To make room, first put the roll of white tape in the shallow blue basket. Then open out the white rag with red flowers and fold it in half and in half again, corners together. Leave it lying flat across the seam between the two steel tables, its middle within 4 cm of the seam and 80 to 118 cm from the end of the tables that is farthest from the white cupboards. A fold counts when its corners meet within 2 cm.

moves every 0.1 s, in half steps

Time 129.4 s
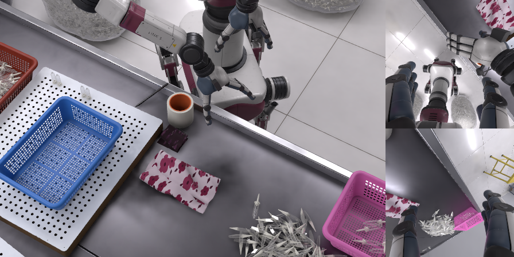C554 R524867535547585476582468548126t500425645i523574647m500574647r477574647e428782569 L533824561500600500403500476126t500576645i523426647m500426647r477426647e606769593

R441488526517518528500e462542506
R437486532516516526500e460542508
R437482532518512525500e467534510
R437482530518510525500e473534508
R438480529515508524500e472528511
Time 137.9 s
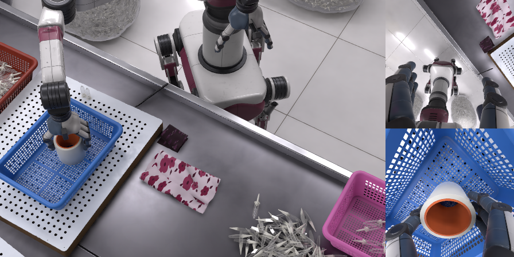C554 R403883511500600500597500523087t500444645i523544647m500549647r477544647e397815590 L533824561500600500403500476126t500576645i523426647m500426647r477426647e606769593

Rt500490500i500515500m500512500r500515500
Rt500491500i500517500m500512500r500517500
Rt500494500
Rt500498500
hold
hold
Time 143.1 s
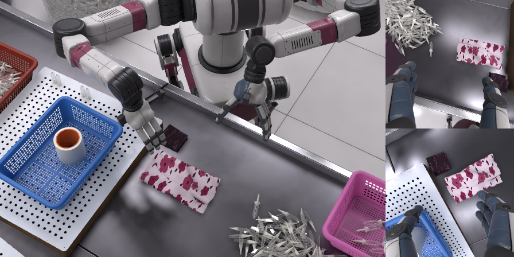C554 R462864509514599504562494422108t500436645i523562647m500562647r477561647e407827567 L534861512483585449406502535126t500576645i523426647m500426647r477426647e617806571

Re501530487 L500500500e505522485
R500500500e502522489 L498498501e505516490
R500504500e503516490 L500504500503500501500e501512491
R501506497e502510493 Le502512493
R500502500
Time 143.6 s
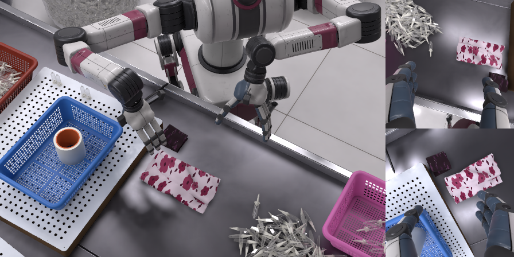C554 R462864509514599504562494422108t500436645i523562647m500562647r477561647e407833565 L534861512483585450406502535126t500576645i523426647m500426647r477426647e619810568

hold
hold
hold
hold
hold
E509492
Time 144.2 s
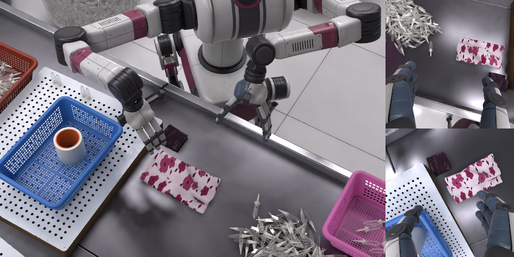C554 R462864509514599504562494422108t500436645i523562647m500562647r477561647e407833565 L534861512483585450406502535126t500576645i523426647m500426647r477426647e619811568

E525478
E537468
E533472
hold
hold
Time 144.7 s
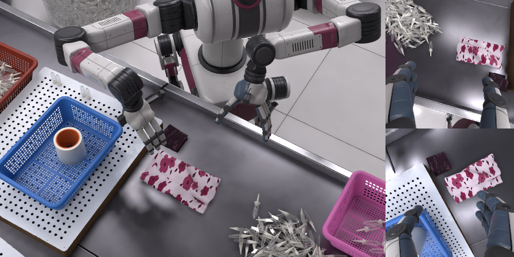C554 R462864509514599504562494422108t500436645i523562647m500562647r477561647e407833565 L534861512483585450406502535126t500576645i523426647m500426647r477426647e619811568

hold
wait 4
Li500497499r500497499
Li500489495r500489495
Li500483491r500483491
Li500482489r500482489
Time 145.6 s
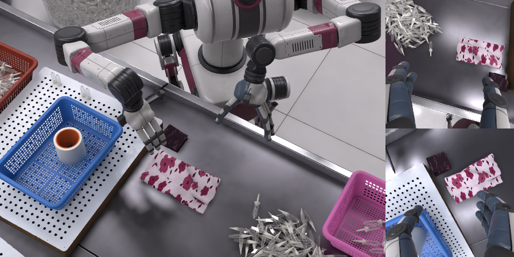C554 R462864509514599504562494422108t500436645i523562647m500562647r477561647e407833565 L534861512483585450406502535126t500576645i523414641m500426647r477414641e619811568

Li500481487r500481487
hold
Li500492494r500492494
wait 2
Rt500499501i500504499m500501500r500504499
Rt500496501i500514497m500505500r500514497
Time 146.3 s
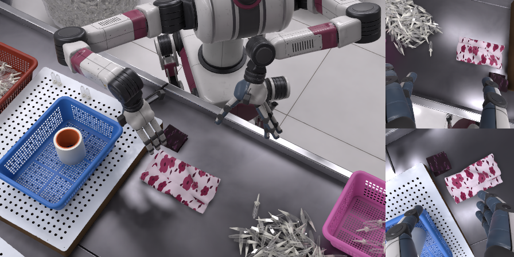C554 R462864509514599504562494422108t500436645i523562647m500562647r477561647e407833565 L534861512483585450406502535126t500576645i523397629m500426647r477397629e619811568

Rt500493501i500530490m500509500r500530490
Rt500492501i500530488m500510500r500531488
Rt500494500i500527485m500507500r500527485
Rt500495499
Ri500507495
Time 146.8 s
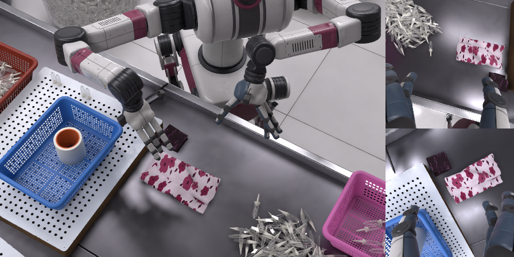C554 R462864509514599504562494422126t500427646i523600631m500574647r477600631e407833565 L534861512483585450406502535126t500576645i523397629m500426647r477397629e619811568

Ri500502498
Rt500501500m500498500 L498502500t500498500m500502500
R504508501502510498500t500510500m500490500 L485520487502504498500t500490500m500510500
R509518502501524496500t500512500i500502498m500489500 L466544466505510495500t500488500m500512500
R511526504499532494500t500511499m500490499 L453562453507512492500t500489500m500511500
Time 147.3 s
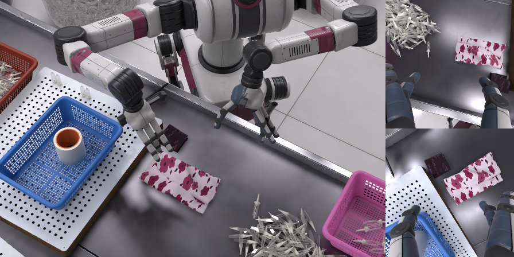C554 R463866509516599504555494417115t500433646i523599632m500565647r477602629e406833566 L530865509483586452408503538115t500567646i523397629m500435647r477397629e615813566

R511526504498534492500t500508499m500490499 L451566451507512492500t500492499m500511499
R511524506498536492500t500507500m500489500 L451564453507514492500t500493500m500511500
R511526506500536492500t500506500m500488500 L451564453507514492500t500494500m500511500
R513528505500534492500t500507500m500488500 L449566452507514494500t500493499m500512500
R513526505498534492500t500507500m500489500 L449564452505512495500t500493499m500512500
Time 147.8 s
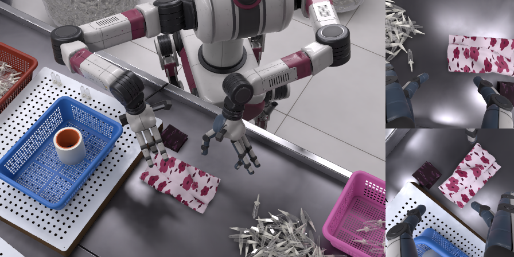C554 R466873510522597497526491404088t500443645i523599632m500549647r477602629e403837570 L518883497484591461413506549088t500557645i523397629m500451647r477397629e596826558

R511524506498534492500t500508500m500488500 L464546467503508495500t500492500m500512500
R511524506498534492500t500508500m500488500 L485520485t500492500m500512500
R513524505498534492500t500509500m500488500 Lt500491500m500512500
R513526505500534492500t500509500m500488500 Lt500491500m500506500
R513528503501534494500t500509500m500495500 Lt500491500m500505500
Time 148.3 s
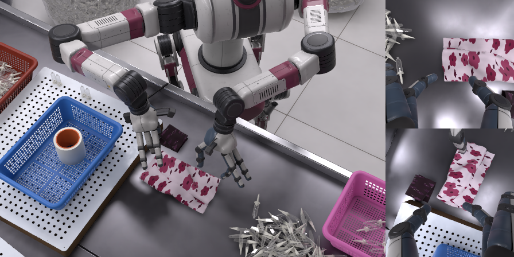C554 R469878511526596488497489401063t500452645i523600632m500533647r477602629e400840574 L513889492484592463415507552062t500547645i523397629m500467647r477397629e589831557

R513526503499534494500t500509500m500495500 L500500500t500491500m500504500
R513524505498534492500t500511500m500496500 Lt500489500
R511526506498534492500t500511500 Lt500488500
R513526505498534492500m500498500 Lt500496499m500508498
R513526505498534492500t500508498i500502498m500487496r500498502 Lt500499500m500501500
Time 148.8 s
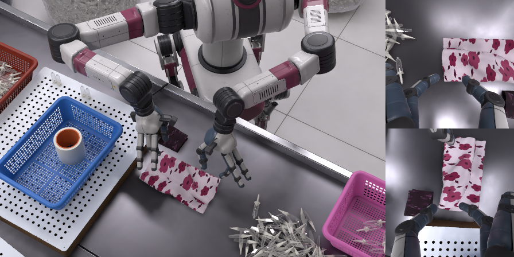C554 R473886512527594479463490408041t500467645i523600632m500526647r477602629e398842577 L513889492484591463415507552042t500533645i523397629m500473646r477397629e589831557

R509518504501524494500t500505500i500503497m500499500r500501500 Lt500496499m500504499
Rt500508499i500502498m500492498r500499501 Lt500496500m500497501
R502502500500502500500t500502500m500506501r500500499
R500500500t500501500m500505501r500501499
hold
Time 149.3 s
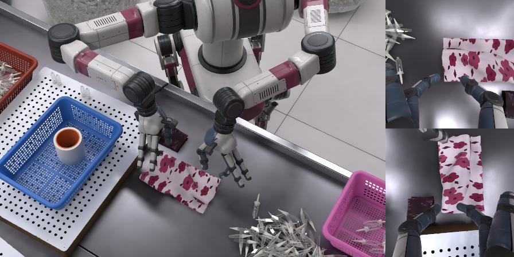C554 R474889513526593476453491412032t500473645i523598633m500523646r477600632e398843577 L513889492484591463415507552039t500530645i523397629m500473647r477397629e589831557

Lm500499500
Ri500503498 L500502500
R500524500 L500524500
R498558500i500504496 L500558502
R498566500 L500566502
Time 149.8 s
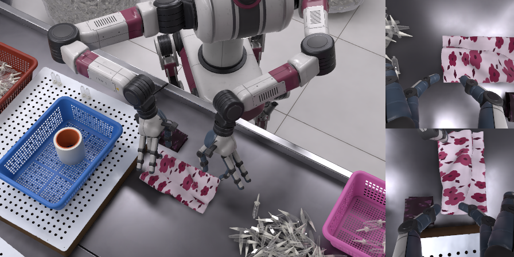C554 R474894513526593476453491412034t500473645i523601631m500525647r477602630e398844578 L513894493484591463415507552039t500529645i523397629m500472647r477397629e589833557

R500548500 L498548502
R500530502 L500530502
R500528502 L500528502
R500520500 L500520500
Rt500501500m500499500r500501499 L500512500t500499500m500502500
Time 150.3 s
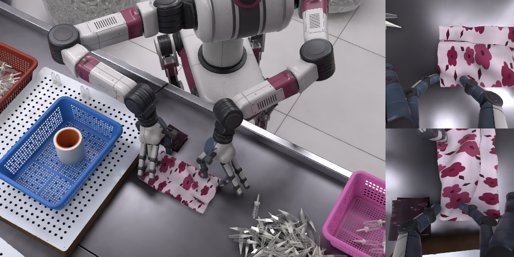C554 R474902513527593476453491412033t500474644i523602629m500525647r477602630e398845578 L513902493484591462415506552039t500529644i523397629m500472647r477397629e589838556

Rt500503501m500495500 Lt500496501m500505500
hold
Rt500503501m500495500 Lt500497501m500505500
Rt500504501m500495500 Lt500496500m500505500
Rm500495500 Lt500495500m500505500
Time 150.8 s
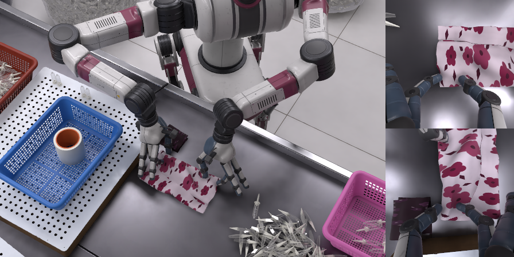C554 R474902513527593476453491412026t500476645i523602629m500520647r477601631e398845578 L512902493483591463415505552030t500526645i523397629m500478647r477397629e589838556

Rt500504500m500495500 Lm500505500
Rt500505500m500495500 Lm500505500
Rt500505500m500495500 Lt500495500m500505500
Rt500505500m500495500 Lm500505500
Rt500505500m500495500 Lt500495500m500505500
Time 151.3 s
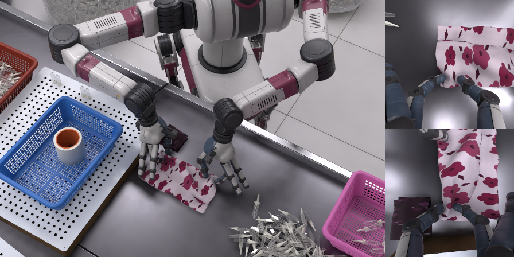C554 R474902513527593476453491412016t500479645i523602629m500513647r477601631e398846578 L512902494483591463415505552021t500524645i523397629m500485647r477397629e589838556

Rm500495500 Lt500495500m500506500
Rt500504500m500495500 Lm500506500
Rt500504501m500494500 Lt500495500m500506500
R499510496m500494500 Lm500506500
Rt500504500m500494499 Lt500495500m500506499
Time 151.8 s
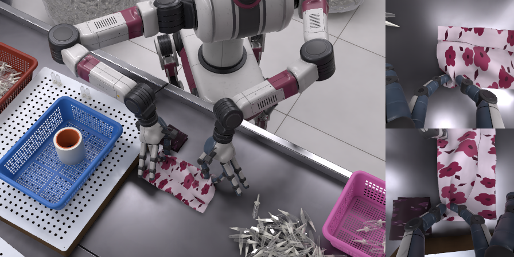C554 R474902513527593476453491412004t500484645i523602629m500506647r477601631e398846578 L512902493483591463415506552009t500520645i523397629m500493647r477397629e589838556

Rt500505500m500494499 Lt500495500m500506499
Rt500505500 Lm500505500
Rt500505500 Lt500495500
Rt500501500m500497499 Lt500495500
Rt500506497i500498502m500489495r500500499 Lt500495500
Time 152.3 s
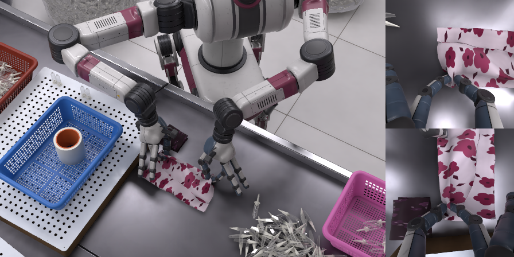C554 R474902513527593476453491412000t500486646i523602629m500504648r477601631e398846578 L512902493483591463415506552001t500517645i523397629m500498647r477397629e589838556

Rt500511495i500495504m500482491r500497502 Lt500494500m500502499
Rt500514494i500494505m500478488r500494505
Ri500494505r500494504 Lt500493499
Ri500494505r500496503 Lt500497499m500505498
Ri500493505r500497502 Lt500492497i500502501m500512494r500502501
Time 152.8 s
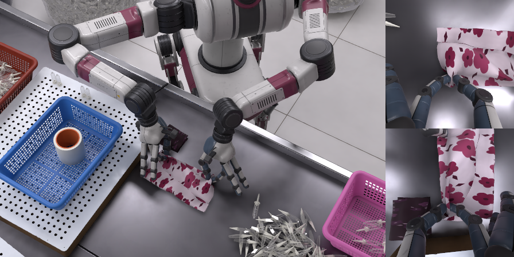C554 R474902513527593476453491412000t500486645i523596635m500503647r477590639e398846578 L512902494483591463415506553001t500515646i523397629m500497648r477397629e589838556

Ri500493504r500499501 Lt500488495i500505504m500519490r500505504
Ri500493504 Lt500485493i500506505m500522487r500506505
Ri500493504 Li500506505r500506505
Ri500493504 Li500506505r500506505
Ri500493504 Lt500485494i500507505r500507505
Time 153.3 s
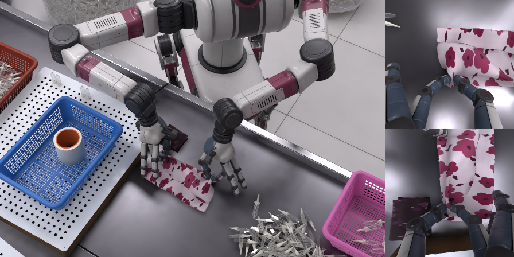C554 R474902513527593476453491412000t500486645i523585641m500503647r477589640e398846578 L512902493483591463415506552000t500515645i523405636m500498647r477405636e589838556

Ri500494503 Li500507505r500507505
Ri500495503 Li500507504r500507504
Li500506504r500506504
R499498494i500498501r500499500 L505500493i500505503r500505503
R503462487 L509464484i500505503r500505503
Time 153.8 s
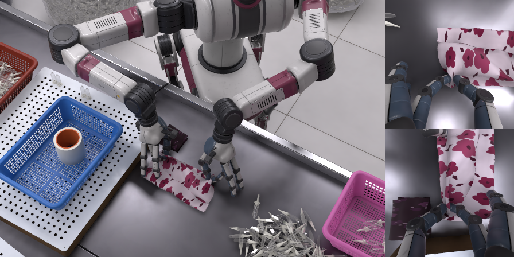C554 R474902513527593476453491412000t500486645i523578645m500503647r477589640e398846578 L513902493484591463415506552000t500515645i523414642m500498647r477414642e589838556

R508422482m500480489r500499501 L510422481i500503501r500502501
R514400489t500510496m500485492r500495503 L514398489t500487495i500502501m500518490r500502501
R522406497t500507498m500489495r500495503 L520406496t500491497i500502501m500512494
R532416506t500508497m500487494r500499501e519474472 L529416504t500492497i500502501
R540416516t500510497m500486493r500499500e520474469 L538418514m500511495
